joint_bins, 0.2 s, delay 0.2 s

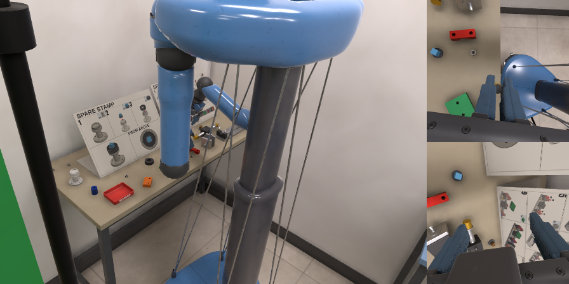R joints -9 -4 115 0 -82 -98, 504 -151 1027, 48 7 -88, 84 26 48, 94. L joints -33 -9 113 21 -89 125, 328 -39 982, 0 -43 -90, -100 0 0, 13. Torso joints 845. Base. Camera -651 731 1782, 62 -58 -53, -65 -76 8

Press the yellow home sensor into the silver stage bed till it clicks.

127 128 128 127 128 129 255 129 127 129 129 128 127 0 128 132 104 130
